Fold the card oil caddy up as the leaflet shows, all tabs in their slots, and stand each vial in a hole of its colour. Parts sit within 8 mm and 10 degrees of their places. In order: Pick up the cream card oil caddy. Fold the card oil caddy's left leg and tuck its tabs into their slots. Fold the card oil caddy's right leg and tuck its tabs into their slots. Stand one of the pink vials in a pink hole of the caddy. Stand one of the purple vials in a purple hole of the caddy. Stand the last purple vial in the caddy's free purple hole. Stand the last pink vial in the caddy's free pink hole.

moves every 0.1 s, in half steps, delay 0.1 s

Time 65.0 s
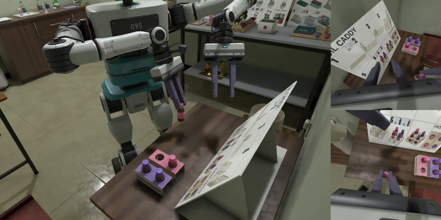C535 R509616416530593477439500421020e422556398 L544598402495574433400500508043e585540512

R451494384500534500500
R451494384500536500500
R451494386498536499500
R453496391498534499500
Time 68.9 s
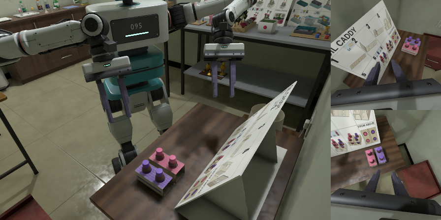C535 R462599377516593466410500457043e378551400 L544598402495574433400500508043e585540512

done
